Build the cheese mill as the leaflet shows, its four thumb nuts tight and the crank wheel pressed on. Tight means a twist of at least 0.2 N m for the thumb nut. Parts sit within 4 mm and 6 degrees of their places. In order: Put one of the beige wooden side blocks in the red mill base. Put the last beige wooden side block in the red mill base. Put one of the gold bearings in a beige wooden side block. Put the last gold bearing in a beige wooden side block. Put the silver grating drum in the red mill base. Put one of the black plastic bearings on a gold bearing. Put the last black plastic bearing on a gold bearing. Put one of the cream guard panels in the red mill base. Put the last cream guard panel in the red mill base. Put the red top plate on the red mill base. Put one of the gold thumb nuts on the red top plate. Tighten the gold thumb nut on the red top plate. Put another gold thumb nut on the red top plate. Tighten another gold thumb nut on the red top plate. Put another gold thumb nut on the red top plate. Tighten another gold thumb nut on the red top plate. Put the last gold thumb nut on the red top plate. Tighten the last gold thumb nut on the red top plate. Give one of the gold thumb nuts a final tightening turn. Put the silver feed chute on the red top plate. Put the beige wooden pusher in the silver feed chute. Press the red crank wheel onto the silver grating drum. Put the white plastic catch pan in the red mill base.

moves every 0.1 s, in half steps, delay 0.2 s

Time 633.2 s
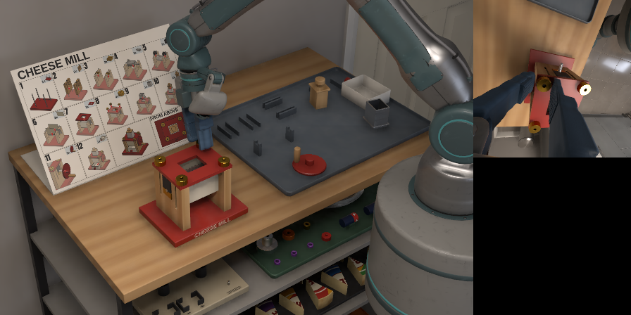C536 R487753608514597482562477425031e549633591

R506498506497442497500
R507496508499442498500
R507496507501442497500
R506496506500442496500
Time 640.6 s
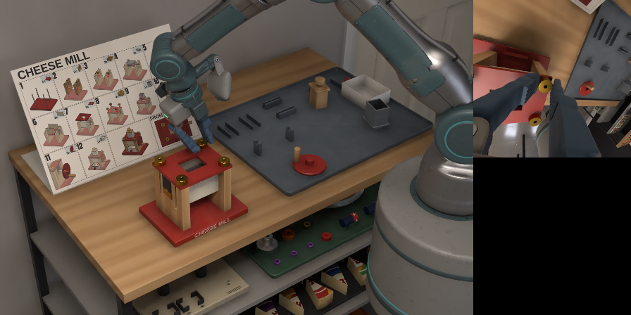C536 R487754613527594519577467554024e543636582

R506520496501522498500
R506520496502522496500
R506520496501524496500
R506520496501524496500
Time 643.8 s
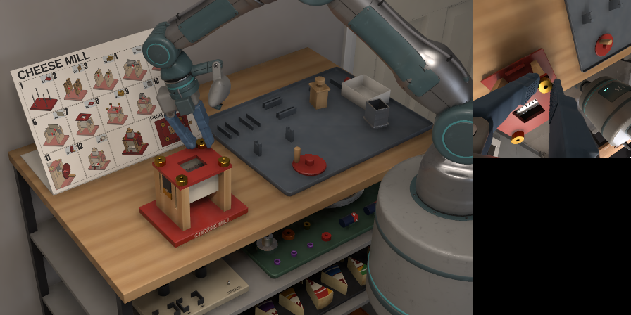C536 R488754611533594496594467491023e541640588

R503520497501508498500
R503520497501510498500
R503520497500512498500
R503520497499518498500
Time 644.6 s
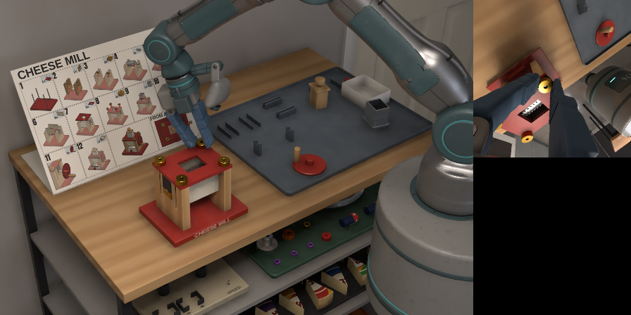C536 R488754610532594491591467476023e541640590

hold
R504520498499504498500
R504520498499508498500
R503520497501512497500
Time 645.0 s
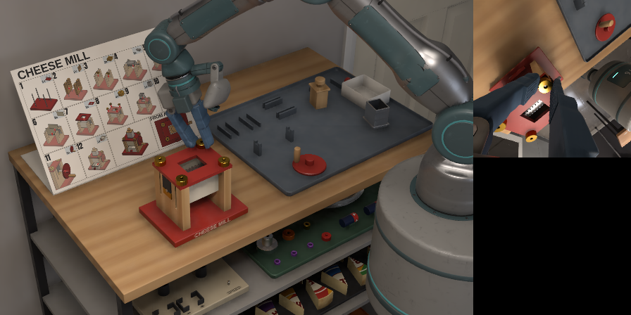C536 R488754610532594489590467472024e541640590

R503520497501514497500
R503520496501514497500
R503520496500514496500
R503520496500514496500
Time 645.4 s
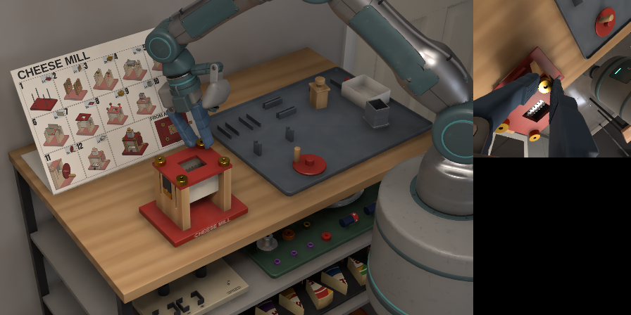C536 R488754610531594487588467466024e542640591

R503520498499514498500
R503520498499514498500
R503520498501514497500
R503520498501514497500
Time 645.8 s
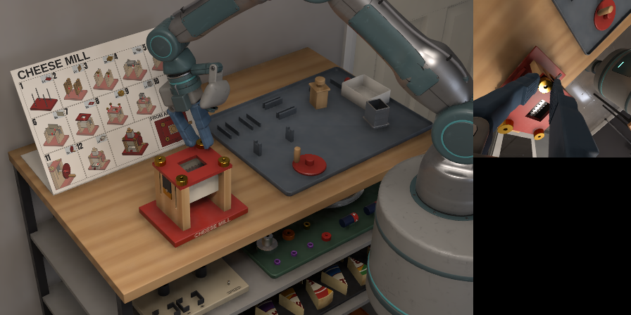C536 R488754610529594484585467459024e542640592

R503520498501514497500
R503520498499514496500
R500498500500496500500
hold
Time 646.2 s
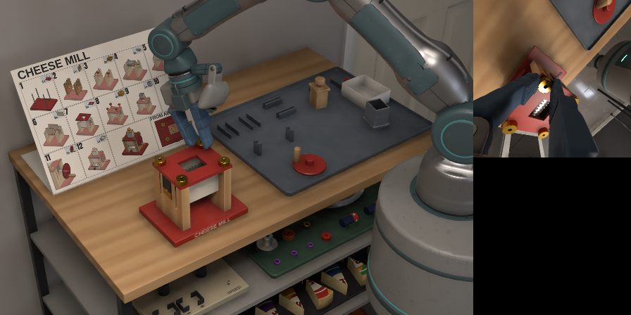C536 R488754609528594482582467453024e542640592

hold
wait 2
R503498500
R503498500501502502515
R503498500501502502503
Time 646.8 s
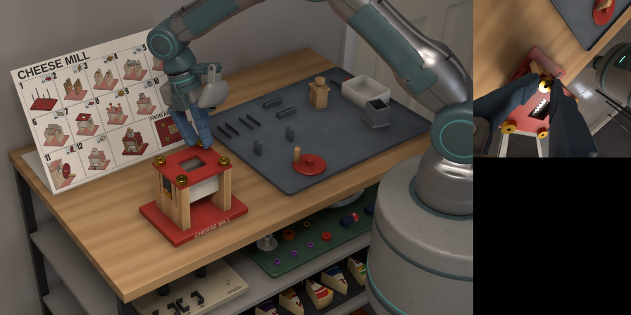C536 R488754609529594483583466456024e543640592

R503496500500500500508
R503492500500500500500
R503486498
R507478495
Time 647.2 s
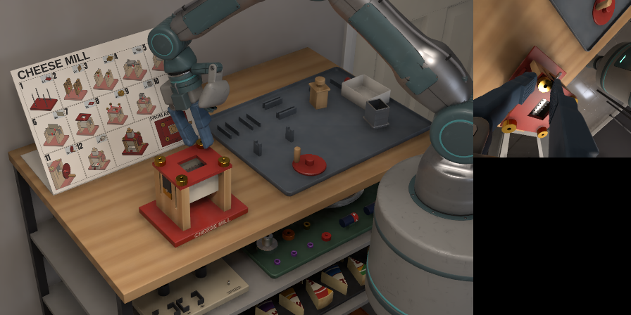C536 R488753610529594483583466456031e543639592

R510474490
R516478481
R522482472
R529488465
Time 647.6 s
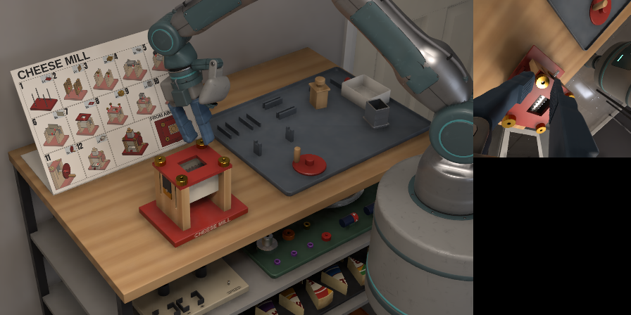C536 R489749608529594483583467455032e545636590

R531494461
R531498461
R532498462
R531502464
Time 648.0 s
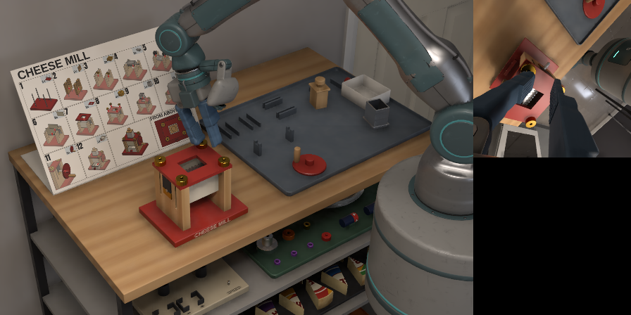C536 R494748601529594484583467455032e549631586

R527506466
R521512475
R516514484500500500496
R507512493
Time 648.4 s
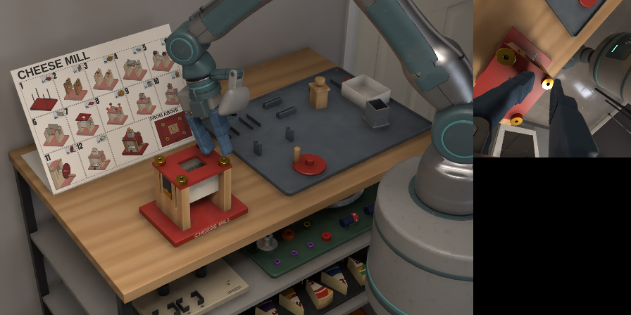C536 R499749594529594484583467455032e552628583

R505510497
R502506499500500500507
R503504500
R503504500
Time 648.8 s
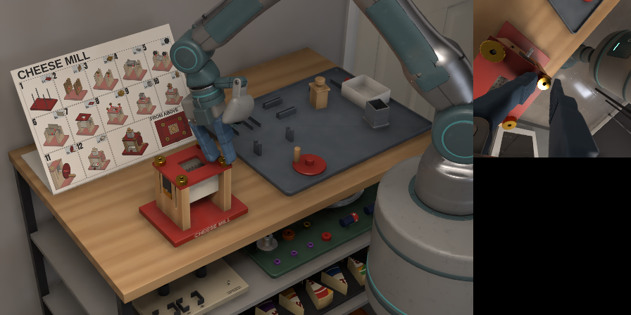C536 R500752592529594484583467455028e551629583

hold
hold
hold
R502498499
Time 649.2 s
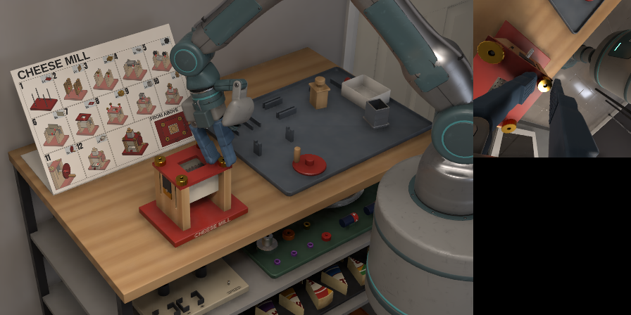C536 R500753593529594484583467455028e550629583

hold
hold
R503500500
R503500500498500501472
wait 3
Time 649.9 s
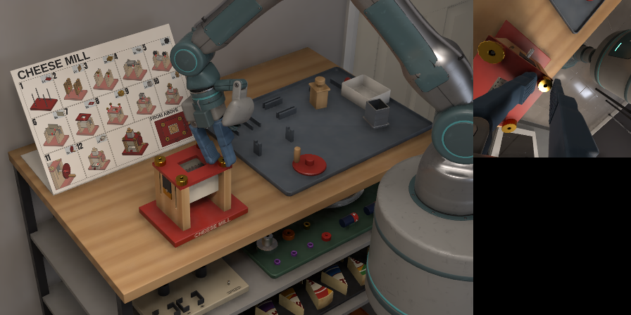C536 R500753593529594483583467456028e550629583

hold
hold
hold
R504500499
hold
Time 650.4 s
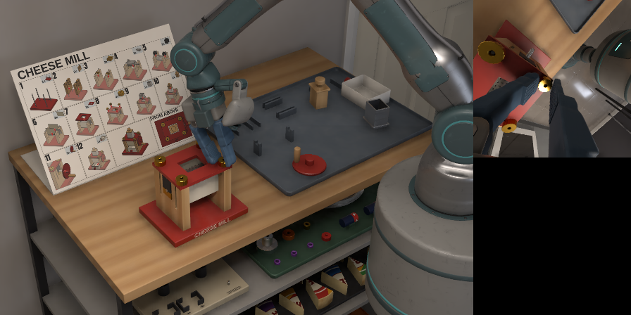C536 R500753593529594483583467456024e550630583

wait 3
R504504499
R504508499
R504514499
R504516499
R504518499
hold
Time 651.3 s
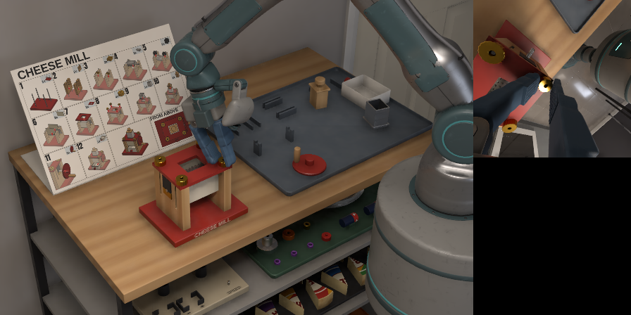C536 R500753593528594483583467455023e550630583

R504518499500504500500
R504518499500510500500
R503518498500514500500
R503518498502516499500
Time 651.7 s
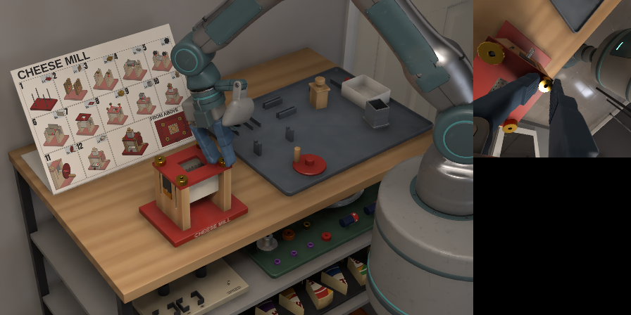C536 R500753593528594482582467453024e550630583

R503516498502516499500
R502516499499516498500
R501516499499518499500
R501516499499518499500
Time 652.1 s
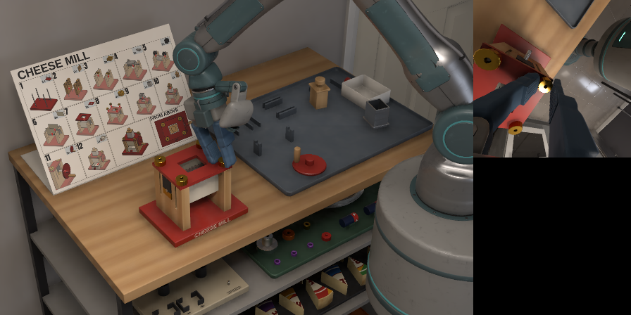C536 R500754592526595480577468444024e551630584

R501518499499516499500
R503518500499512499500
R503518500499510499500
R503518500499508499500
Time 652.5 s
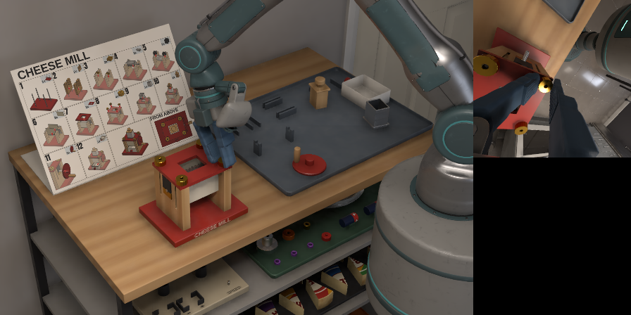C536 R500754592524595478571468437023e551629585

R503518500498508499500
hold
R503518500498506499500
R503518500498508499500
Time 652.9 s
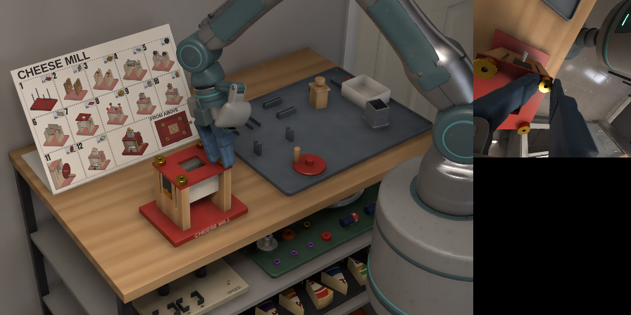C536 R500754592523595477568468435023e551629585

R503518500498508499500
R503518500498508499500
R503518500498508499500
R503518500498508499500
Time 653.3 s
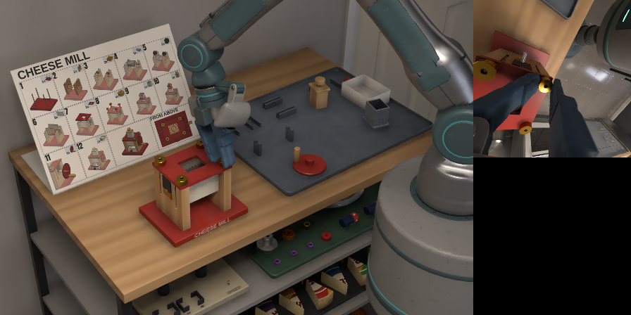C536 R499754592522595476566468432023e552629585

R503518500498510499500
R503518500498514499500
R503518500498518499500
R501518498499518497500
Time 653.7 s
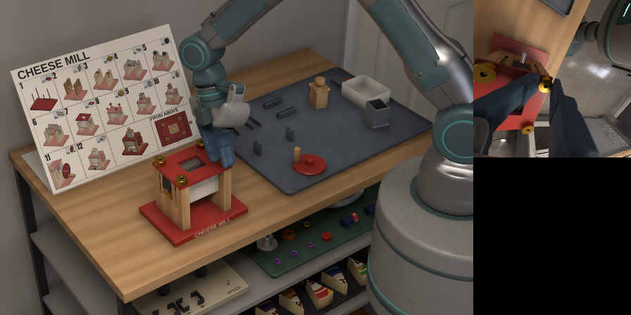C536 R499754592520595475562468428023e552629585

R503518499499516497500
R503518499498512499500
R503518499498510499500
R503518499498508499500
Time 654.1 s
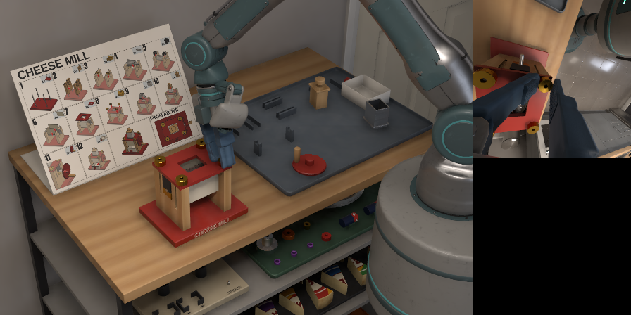C536 R499754591518595473555468423023e553628586

R503518499498508499500
R503518499498508499500
R503518499499510497500
R503518499499514497500
